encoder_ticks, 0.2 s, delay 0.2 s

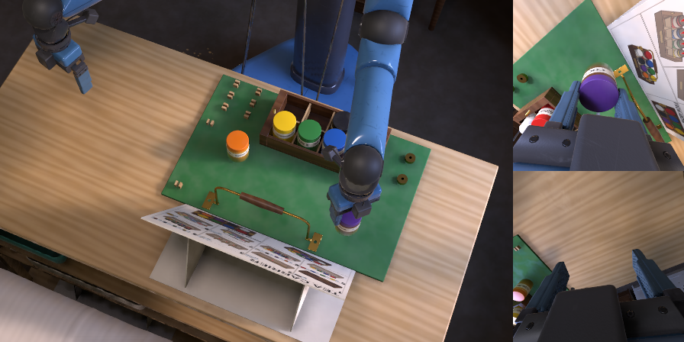R joints 9 31 79 0 -109 2, 602 -302 233, 0 0 -100, -20 -98 0, 94. L joints 17 27 72 0 -98 34, 575 369 161, 1 0 -100, 77 -63 0, 51. Torso joints 815. Base. Camera 1191 489 1614, -38 -21 -90, -48 88 0
2154,2397,2944,2046,803,2076,94,2244,2355,2865,2049,928,2429,51,815,0,0,2048

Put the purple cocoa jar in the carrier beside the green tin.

2154,2397,2945,2046,803,2076,94,2197,2209,3130,2049,804,2477,41,815,0,0,2048
